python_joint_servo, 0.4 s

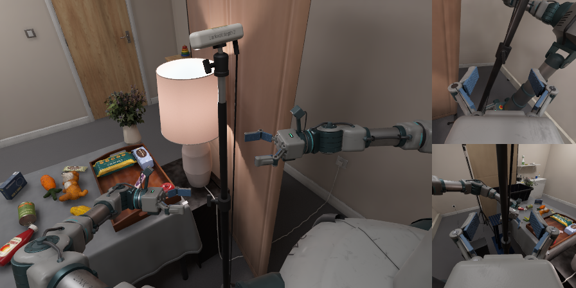R joints 90 58 -95 125 13 14 -107, 413 -9 1315, 15 99 0, 99 -15 0, 96. L joints 72 46 -98 69 -4 87 -95, 464 163 1126, -37 -93 0, -88 35 34, 96. Torso joints 518. Base. Camera -62 214 1702, 78 -22 -58, -29 -96 -4
right.servo_j([1.565, 1.005, -1.657, 2.189, 0.230, 0.248, -1.867])
right.gripper.move(0.096)
left.servo_j([1.253, 0.804, -1.710, 1.205, -0.062, 1.519, -1.654])
left.gripper.move(0.096)
torso.move(0.518)
base.move(0.000, 0.000, 0.000)

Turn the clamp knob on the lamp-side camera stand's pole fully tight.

right.servo_j([1.592, 1.087, -1.690, 2.193, 0.196, 0.335, -1.835])
left.servo_j([1.248, 0.796, -1.698, 1.109, -0.066, 1.609, -1.651])
